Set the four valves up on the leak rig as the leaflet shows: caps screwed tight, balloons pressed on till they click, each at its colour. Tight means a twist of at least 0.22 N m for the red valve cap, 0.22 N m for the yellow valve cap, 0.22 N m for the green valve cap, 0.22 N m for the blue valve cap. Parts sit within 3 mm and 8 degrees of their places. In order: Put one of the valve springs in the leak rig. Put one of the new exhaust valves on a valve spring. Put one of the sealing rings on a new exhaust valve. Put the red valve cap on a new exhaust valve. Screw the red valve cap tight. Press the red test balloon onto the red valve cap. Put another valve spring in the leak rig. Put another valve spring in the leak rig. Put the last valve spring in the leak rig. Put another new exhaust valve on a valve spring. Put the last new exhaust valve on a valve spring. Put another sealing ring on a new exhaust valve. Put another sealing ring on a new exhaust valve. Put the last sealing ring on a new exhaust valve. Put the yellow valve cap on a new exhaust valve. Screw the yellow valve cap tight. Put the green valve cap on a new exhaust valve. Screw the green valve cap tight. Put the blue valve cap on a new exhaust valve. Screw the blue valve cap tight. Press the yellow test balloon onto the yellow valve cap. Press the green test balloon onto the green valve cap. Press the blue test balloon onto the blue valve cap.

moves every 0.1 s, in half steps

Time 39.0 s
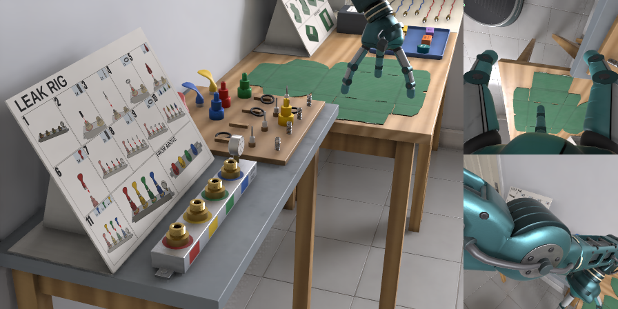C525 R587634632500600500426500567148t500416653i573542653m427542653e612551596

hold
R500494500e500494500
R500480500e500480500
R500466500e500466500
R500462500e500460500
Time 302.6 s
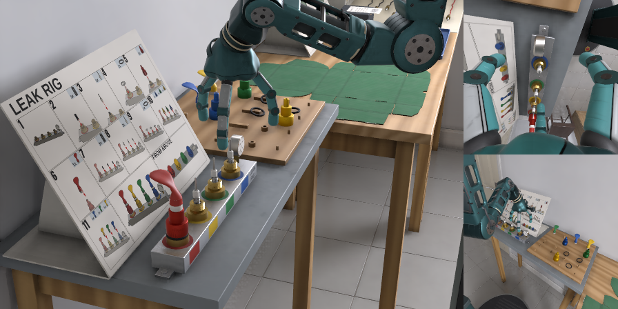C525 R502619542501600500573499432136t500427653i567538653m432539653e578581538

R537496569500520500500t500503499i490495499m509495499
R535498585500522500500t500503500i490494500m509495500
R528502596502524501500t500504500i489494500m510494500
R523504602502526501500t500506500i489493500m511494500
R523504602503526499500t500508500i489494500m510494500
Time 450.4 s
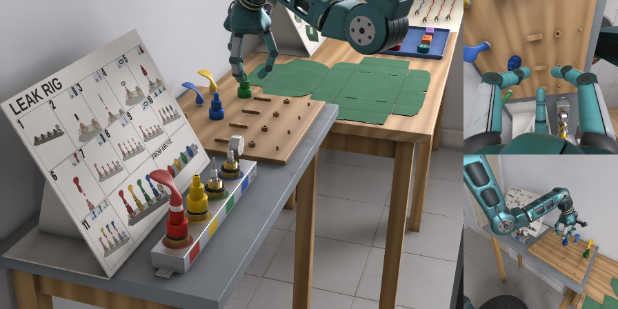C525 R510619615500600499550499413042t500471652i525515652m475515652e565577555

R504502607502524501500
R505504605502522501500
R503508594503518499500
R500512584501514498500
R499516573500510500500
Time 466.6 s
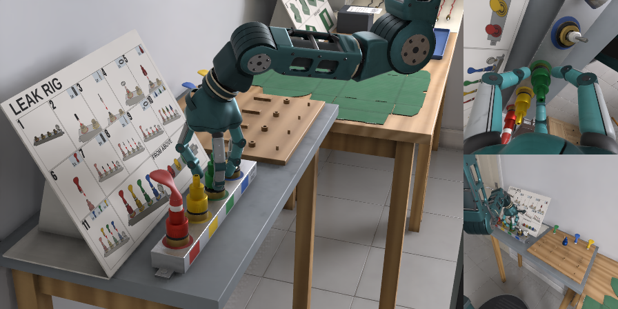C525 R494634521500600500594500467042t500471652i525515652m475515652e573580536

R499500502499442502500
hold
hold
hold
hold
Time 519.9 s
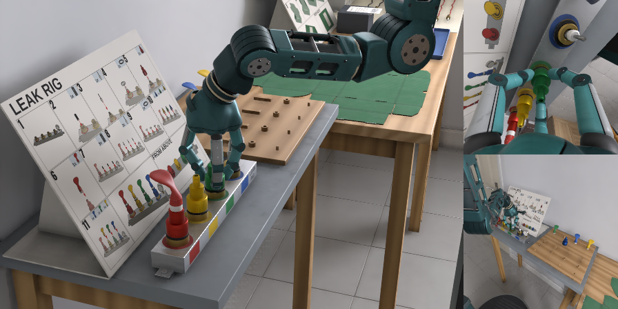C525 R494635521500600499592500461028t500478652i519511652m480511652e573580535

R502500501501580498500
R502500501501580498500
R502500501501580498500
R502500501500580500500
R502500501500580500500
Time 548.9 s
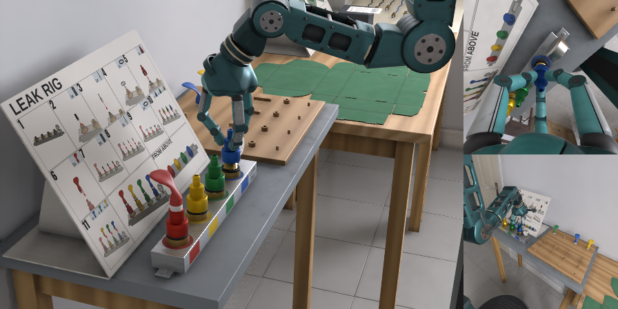C525 R501626540500600498598500479017t500485652i514508652m484509652e583581538

R500500500i487497494m519494490
Ri487497494m519494490
R500502500i487497494m519494490
R500504500i487497494m520494490
R500506500i487497494m520494490
R500508500i487497494m520494490
R500508500i487497494m520494490
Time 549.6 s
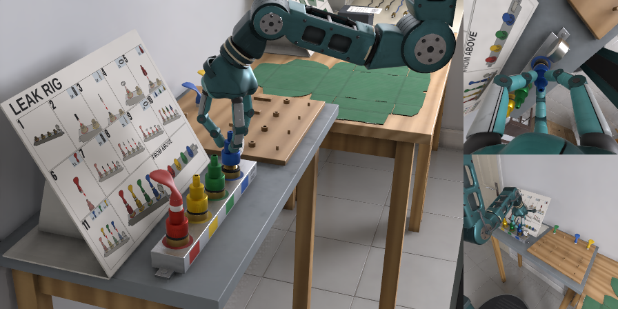C525 R501627540500600498598499479017t500485652i514508652m484509652e583581538

R498508499i487497494m520494490
R498506499t500510495i487497494m520494490
R500506500i487497494m520494490
Ri487497494m520494490
Ri486497494m520494490
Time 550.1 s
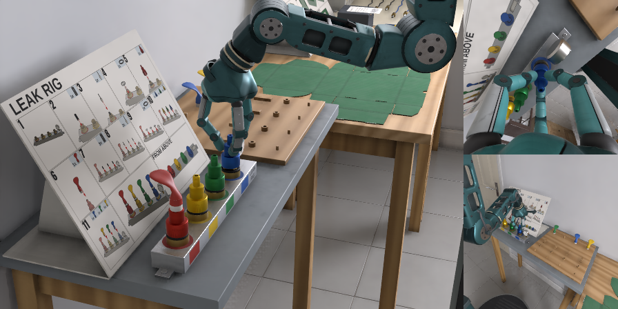C525 R500629540500600498598500479017t500484652i514508652m484509652e583581538

Ri486497494m520494490
Ri486497494m520494490
Ri486497494m520494490
Ri486497494m520494490
R500502500500508500500i486497494m520494490
R500502500500522500500i486497494m520495490
R500502500500534500500i485497493m521494489
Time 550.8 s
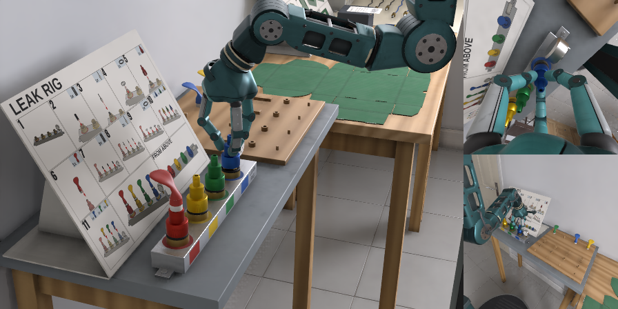C525 R500629540500600498595500470017t500485652i514508652m484509652e583581538

R500502500500538500500t500512494i483496492m523493488
R500502500500538500500t500514493i482495491m525492486
R498502499501538498500i481494490m526492485
R498502499501538498500t500515493i481494491m525492486
R499502497500538500500t500514493i481494490m525492486
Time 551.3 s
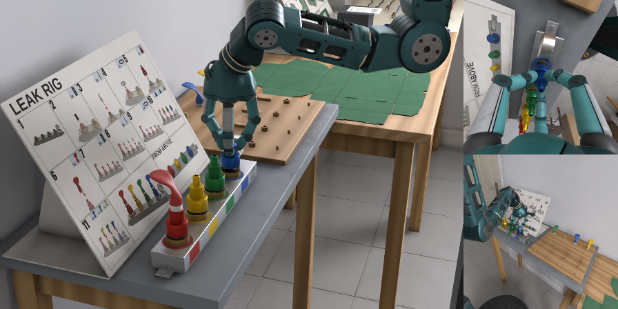C525 R501629540500600498580499440016t500485652i514508652m484509652e580581538

R501502498500538500500i481494490m525493486
R499502497500538500500i481494490m525493486
R498502499500538500500i481495490m525493486
R500502500500538500500i481495490m525493486
R498502499500538500500i481495490m525493486
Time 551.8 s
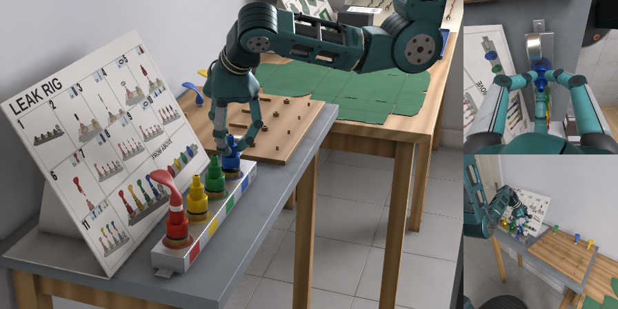C525 R501629540498600499556500417016t500485652i514508651m484509652e576581537

R498502499500538500500i481495491m525493486
R498502499500538500500i481495491m525493486
R498502499498538499500i481495490m525493486
R498502499499538497500i481495490m525493486
R498502499501538498500i480495490m525493486
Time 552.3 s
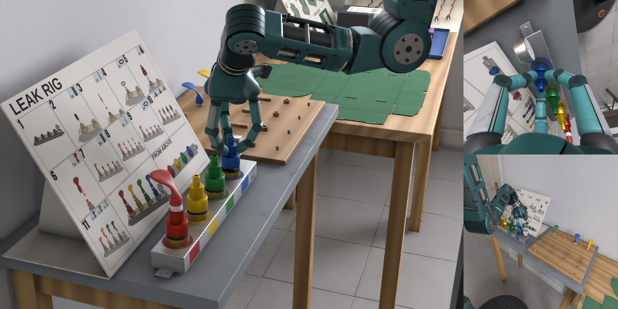C525 R501629540499600499526499403016t500485652i514508652m484509652e571580536

R498502499500538500500i481495490m526493486
R500502500500538500500i481495490m526493486
R500502500500538500500i481495491m526493486
R498502499500538500500i480495490m526493486
R498502499500530500500i480495490m526493486
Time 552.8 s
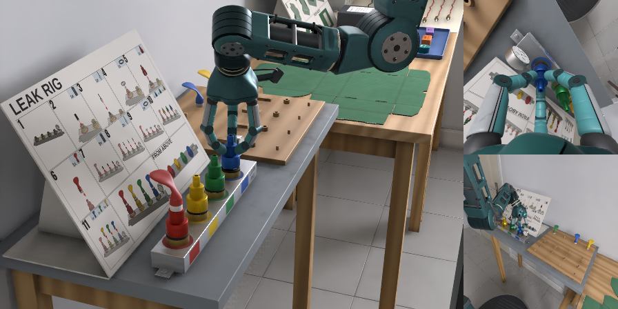C525 R501629540498600500493500400016t500485652i514508652m484509652e566579535

Ri481495491m526493486
Ri481495491m526493486
Ri481495491m526493486
R497502501498500499500i480495490m526493486
Ri480495490m526493486
Ri480495491m526493486
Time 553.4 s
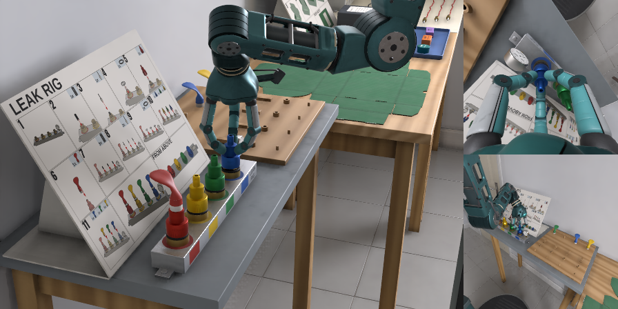C525 R501629540498600500489499401016t500485652i514508652m484509652e565579535

R498502499501500498500t500507497i490498496m513496494
R496500498502500496500t500501500i499500500m501500500
Rt500499500i501500500m499500500
R496500498t500498500i501501500m499501500
R498500499498482499500t500498499i501501499m499501499
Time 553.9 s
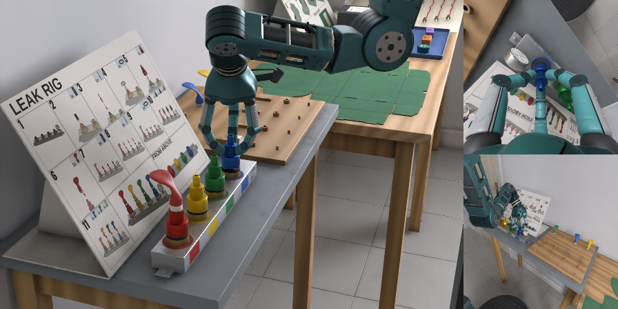C525 R501629540500600500490500401021t500482652i516509652m482510652e563579535

R498500499498450499500t500498499i502501499m498501499
R498500499500426500500t500495500i504503500m497502500
R500500500500416500500t500494500i505503500
R502500501500416500500i503502501
R502500501499416502500t500498501
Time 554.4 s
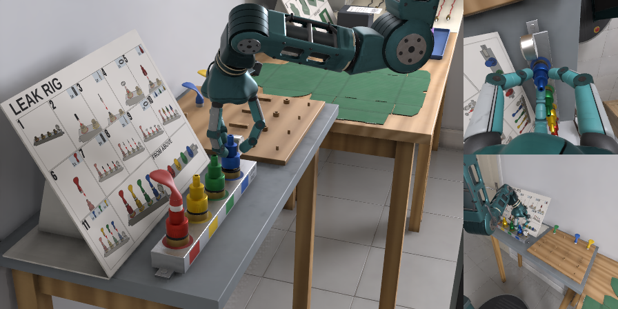C525 R501629540501600500553499415031t500476652i521512652m480512652e572580536

R500500500499416502500
R500500500499416502500
R499500502499418502500
R499500502499418502500
R499500502501434503500
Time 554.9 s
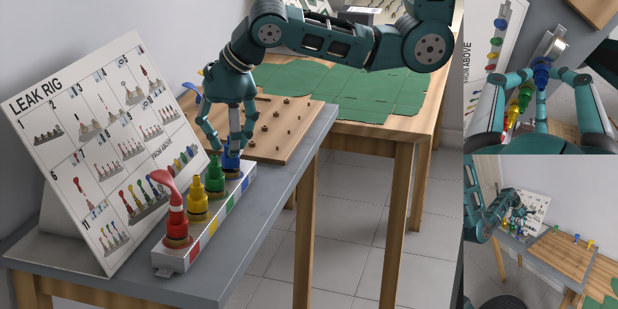C525 R501629540501600499594499466031t500476653i521512653m479512652e582581538

R499498502502464501500
R500500500500490500500
hold
hold
Rt500506500i495497500m503498501
hold
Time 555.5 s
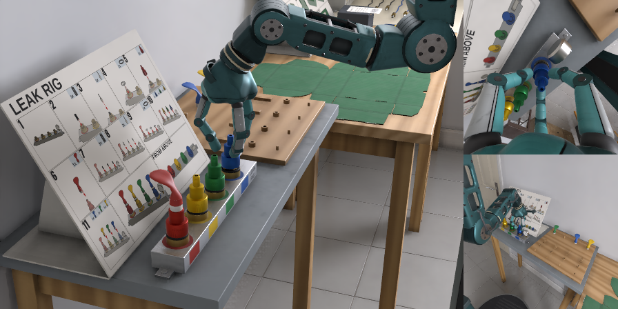C525 R500629540500600500598500481030t500477653i520512653m480512652e583581538

Rt500506500i495497500m504498501
Rt500506500i495497500m505497500
Rt500506500i499499500m505497500
Rt500502499i498499499m502499499
R500500500t500509495i488493493m512493493
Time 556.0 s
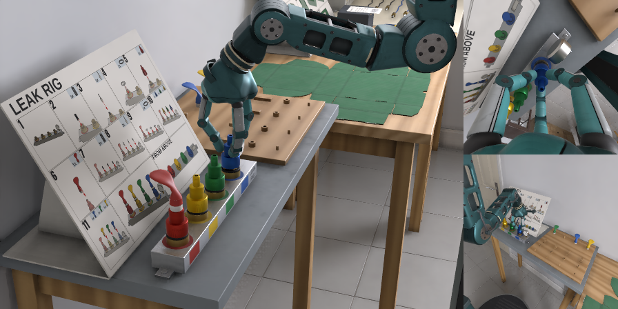C525 R500629540500600500598500481020t500483653i516509653m483510654e583581538

Rt500515491i480488487m520489487
Rt500516492i480488488m520488488
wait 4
R500498500
hold
hold
R502498501500534500500
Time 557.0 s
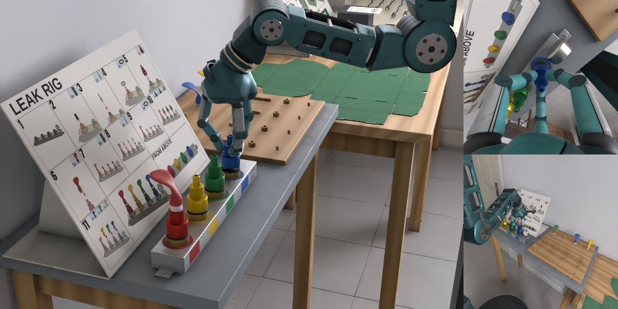C525 R500629540500600500598500481017t500485652i514508652m484509653e583581538

R502498501500568500500
R503498499500586500500
R501498498501586498500t500515492i481489489m521488487
R501498498501586498500t500517490i478488486m524487485
R501498498500586500500t500519489i476486484m526485483
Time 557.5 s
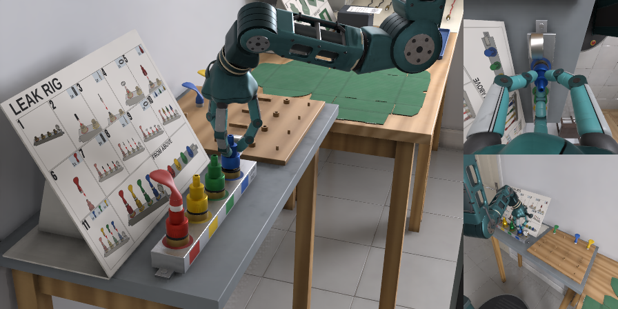C525 R501629540500600500565500424016t500485652i514508652m484509652e576581537

R501498498500586500500t500520489i475486483m527485482
R501498498500586500500i475486483m527485481
R501498498501586498500i475486483
R501498498501582498500
R498498499501554498500
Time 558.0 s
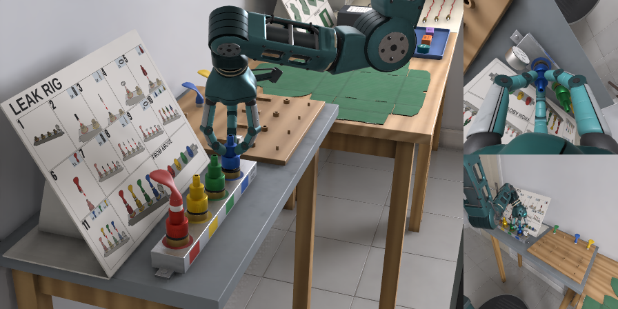C525 R501629540500600500490500401016t500485652i514508652m484509652e565579535

hold
hold
hold
Rt500510495i486493493m515492492
R500496500t500499500i499500500m501500500
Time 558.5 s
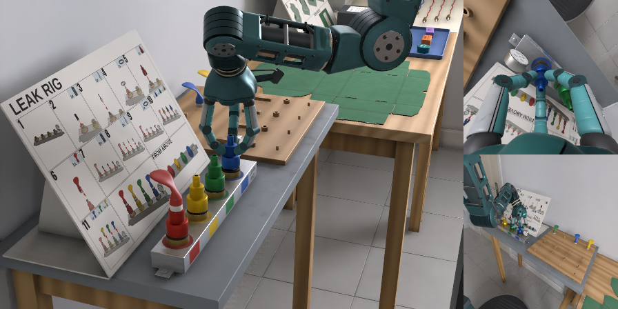C525 R501629540500600500486501401017t500485652i514508652m484509652e563579534

Ri501500500m499500500
Rt500499500i501501500m499501500
Rt500499499i501501499m499501499
Rt500498499i501501499m498501499
Rt500493499i504502499m496502499
Rt500494501i504502500m497502500
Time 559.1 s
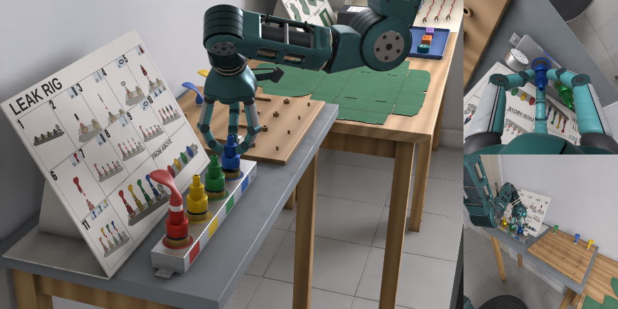C525 R501629540500600500486500401025t500481651i518510652m481511652e563579535

Rm498501500
hold
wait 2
R500500500500482500500
R498500499498450499500
R500500500498424499500
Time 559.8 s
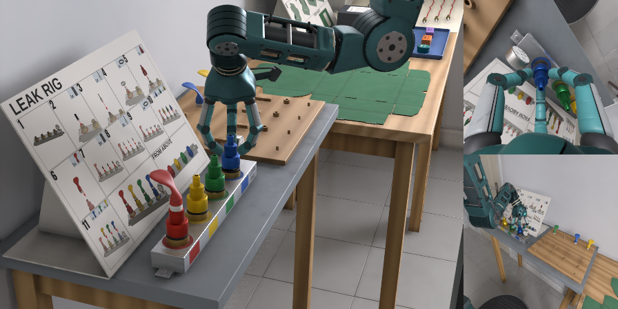C525 R501629540500600500495500400031t500476653i521512652m479512652e565579535

R500500500499416502500
R500500500499414502500
R500500500499414502500
R499500502499414502500
R500500500501414503500
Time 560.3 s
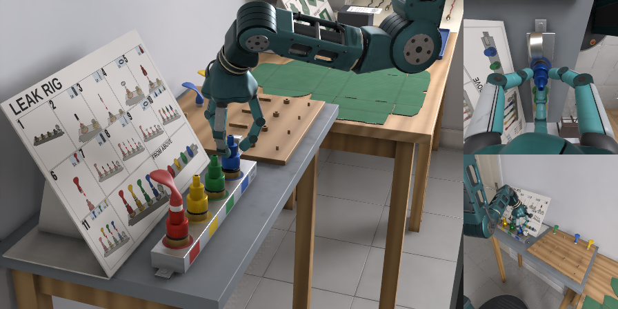C525 R501629540501600499570499428031t500476653i521512652m479512652e577581537

R500500500502416501500
R502500501500416500500
R499500502499434502500
R499498502499464502500
R499500502
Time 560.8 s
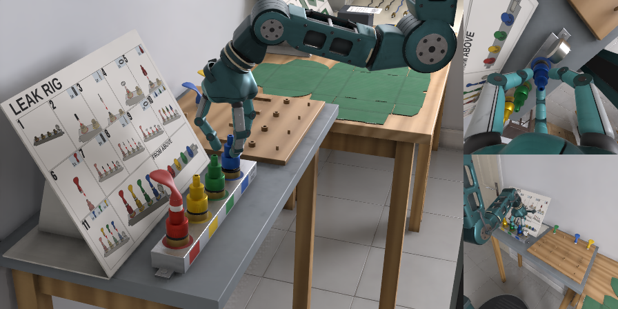C525 R500629540500600500598500479031t500476653i521512652m479512652e583581538

hold
hold
hold
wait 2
R502502501
hold
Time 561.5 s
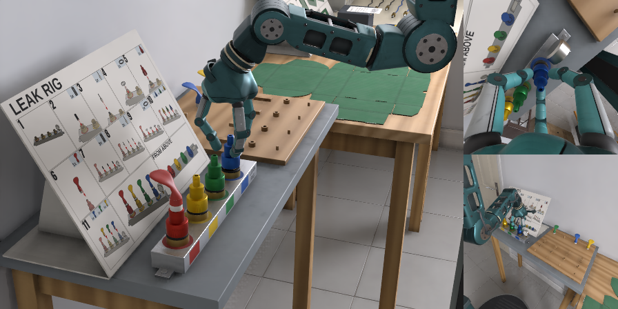C525 R501629540500600500598500481031t500476653i521512652m479512652e583581538

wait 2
Rt500505500i496498500m504498500
hold
Rt500506500
Rt500505500i496498500m504498500
Rt500505500i496498500m501499500
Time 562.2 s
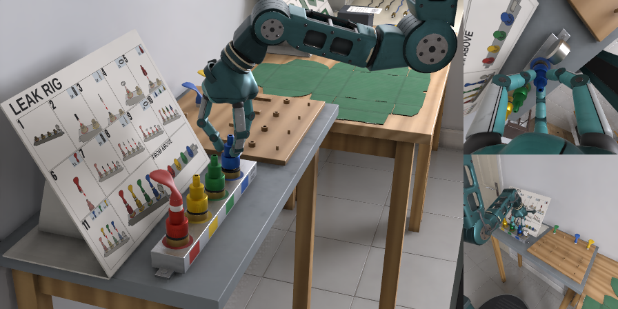C525 R501629540500600500598500481022t500482653i517510652m482510652e583581538

Rt500500499i496498500m499500500
R500500500i498499500
Rt500510496i491495495m511494495
Rt500517493i484491490m519489490
Rt500515494m517490491
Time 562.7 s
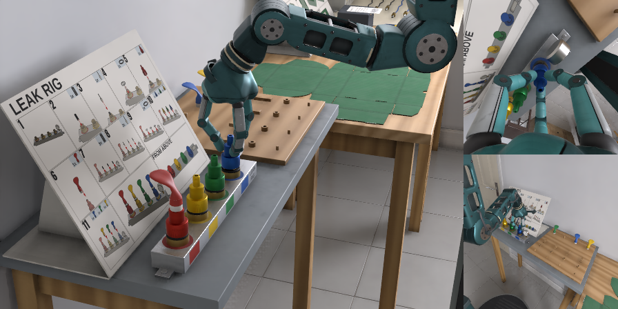C525 R501629540500600500598500481017t500485652i514508652m483510652e583581538

Rt500516492i483490489m519489489
hold
Rm520488489
R501500498500518500500t500516492i482490489m520488488
R501500498500550500500m521488488
R501502498500576500500t500517491i481489488
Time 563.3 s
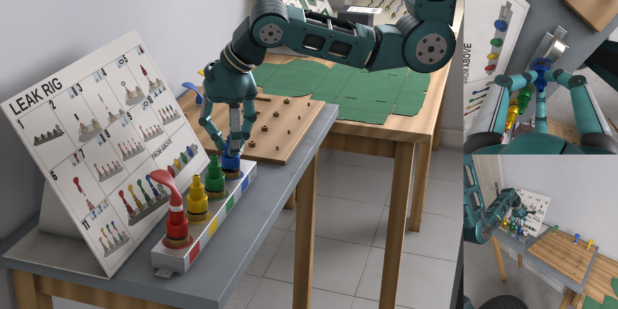C525 R501629540500600500594500467016t500485652i513508651m483510652e582581538

R501502498500586500500t500519489i479488486m524486485
R501500498501588498500t500521488i477486484m526485483
R501500498501588498500
R499502497500588500500m526484483
R498502499500588500500
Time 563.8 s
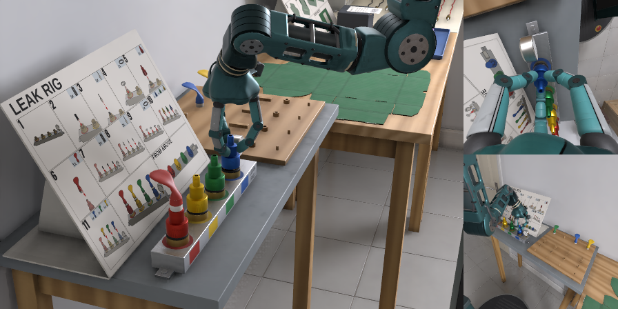C525 R501629540500600499546500411016t500485652i513507651m483510652e574581537

R498500499501588498500
R498500499501586498500
R498502499501568498500
R498500499501538498500
hold
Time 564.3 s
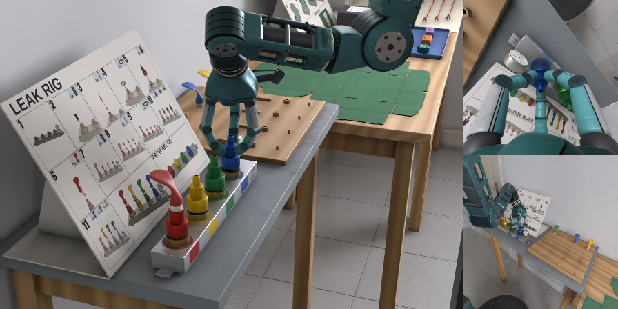C525 R501629540500600500487500401016t500486652i513507651m483510652e563579535

R497500501500502500500
hold
Rt500510495i488493493m514491493
Rt500499500i499500500m501500500
R497498501i501500500m499500500
Rt500499500i501501500m499501500
R497500501500482500500t500499499i501501499m499501499
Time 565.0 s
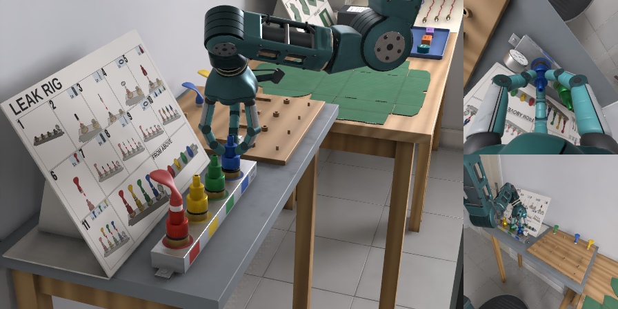C525 R501629540500600500486500401020t500483652i515509652m482510652e563579535

R497500501500450500500t500498499i501501499m498501499
R498500499500424500500t500493500i504502500m496502500
R500500500500416500500t500492501i505503501m497502501
R502500501500414500500t500495501m499500501
R502500501499414502500i502501500
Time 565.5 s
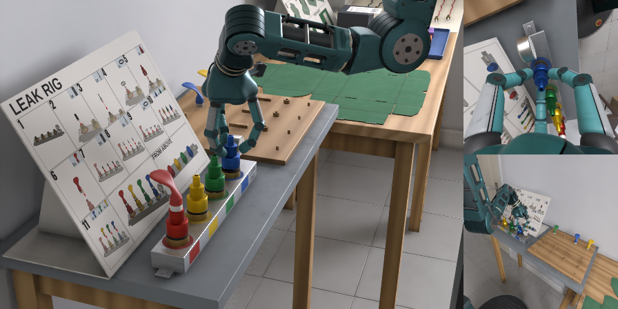C525 R501629540501600500537500407031t500476652i520511652m479512652e572580536

R500500500499414502500
R500500500499414502500
R499500502500414500500
R499500502500414500500
R499500502499434502500
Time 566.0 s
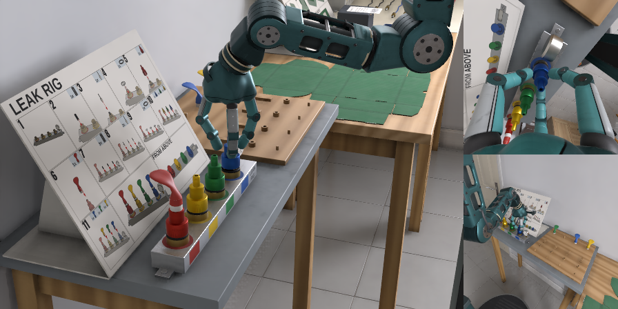C525 R501629540501600500594499466031t500476652i521512652m479512653e582581538

R499500502499466502500
hold
hold
hold
Rt500505500i497498501m505497500
hold
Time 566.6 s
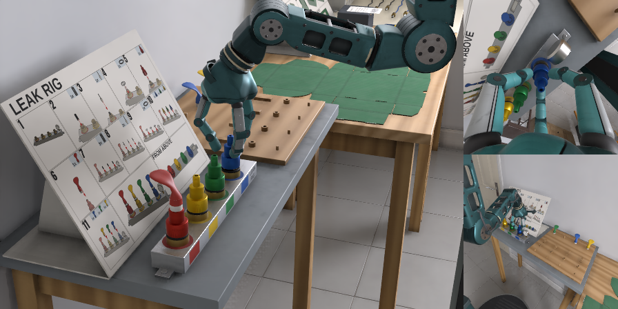C525 R500629540500600500598500481031t500476652i521512652m479512653e583581538

Rt500505500i496498500
Rt500505500i495497500m501500500
Rt500505500i495497500
Rt500505500i495497500
Rt500504498i495497497m507496497
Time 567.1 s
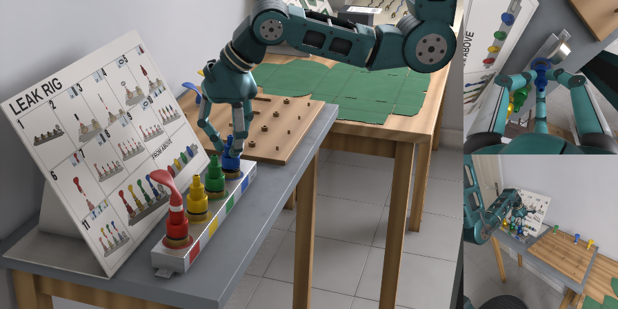C525 R500629540500600500598500480020t500484653i515509653m482510653e583581538

Rt500510495i487493492m516491492
Rt500515491i481489487m522487487
Rt500514492i482490489
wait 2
Rt500514493i482490489
hold
Ri481490488m522487486
Rt500515492i480489488
Rm523487486
Rt500516492i479489487
Rt500516491i479489487m524486485
R501496498i479489486
Rt500517491i478489486m525485484
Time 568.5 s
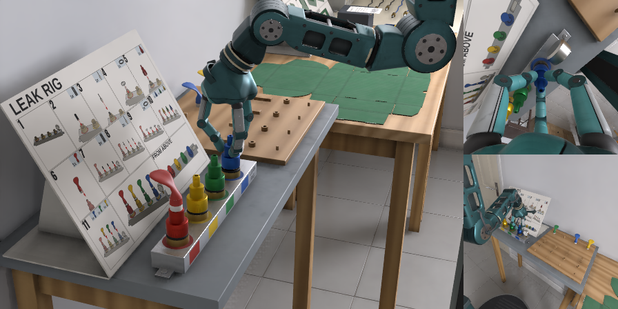C525 R500629540500600500598500481016t500485652i514508652m484509652e583581538

Ri478488486
Rt500518490i476488485m526485483
Ri476487484m527484482
R501498498500504500500t500519489i476487483
R501498498500532500500i476487484
R503498499500564500500i476487484
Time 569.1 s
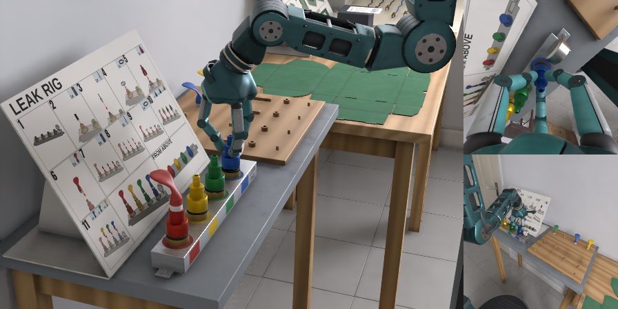C525 R500629540500600500596499473016t500485651i513508652m484509652e583581538

R503498499500584500500i476488484
R503496499502588501500i476488484
R501496498502588501500i476488484
R501496498500588500500i476488484
R501496498500588500500i476488484
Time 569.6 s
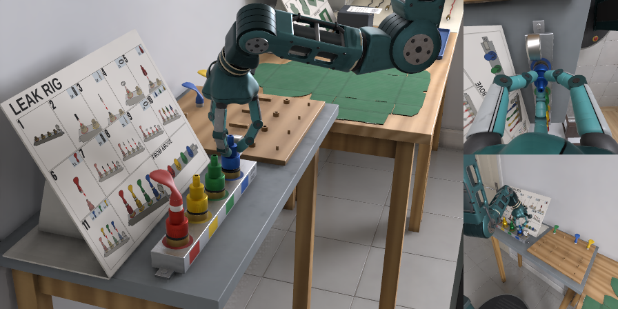C525 R501629540500600499553500415016t500485651i513508652m484509652e575581537

R501498498501588498500i476488484
R499496497501588498500i476488484
R498496499501582498500i476488484
R498496499500554500500i476488484
Ri475488484
